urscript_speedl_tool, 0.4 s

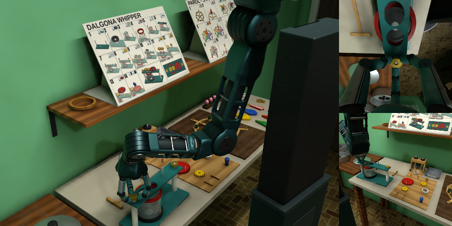R -116 754 898, -1 100 0, 39 0 -92, 21, tips 0 -17 151, 18 10 151, -16 9 152. Base. Camera 1698, 0 45 89, 100 0 0

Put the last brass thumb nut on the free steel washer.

speedl(in_tool([0.001, -0.001, 0.002, 0.00, 0.00, 0.40]), a=5)
rq_move(245)
set_thumb([0.000, 0.001, 0.000])
set_index([0.000, 0.000, 0.000])
set_middle([0.000, 0.000, 0.000])
set_base([0.000, 0.000, 0.000])
